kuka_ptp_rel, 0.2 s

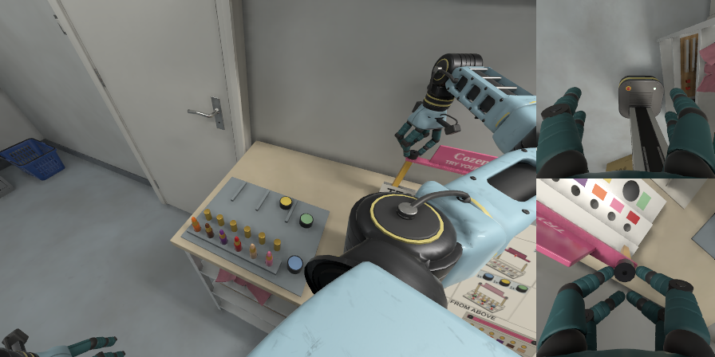R joints 80 124 -79 71 -86 94 79, 105 -738 220, 0 0 -100, 66 75 0, 26, tips 19 -22 131, 19 21 131, -19 8 127, -19 -8 127. L joints 49 47 -67 119 -117 96 -24, 383 149 62, 0 0 -100, 0 -100 0, 112, tips 19 66 131, 19 -66 131, -19 -66 131, -19 66 131. Torso joints 752. Base. Head -50 45. Camera 103 -65 606, 45 -55 -70, -77 -64 0

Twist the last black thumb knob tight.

R: PTP_REL {A1 0.94, A2 0.88, A3 -0.14, A4 2.51, A5 -0.41, A6 0.47, A7 -21.70}
R: GRIP(38.9)
R: SET_thumb({thumb_x 0.0, thumb_y -3.1, thumb_z 0.1})
R: SET_index({index_x 0.0, index_y 1.8, index_z 0.0})
R: SET_middle({middle_x 0.0, middle_y 8.4, middle_z 2.2})
R: SET_ring({ring_x 0.0, ring_y -8.9, ring_z 2.2})
L: PTP_REL {A1 0.01, A2 -0.02, A3 0.01, A4 0.05, A5 0.00, A6 0.05, A7 0.05}
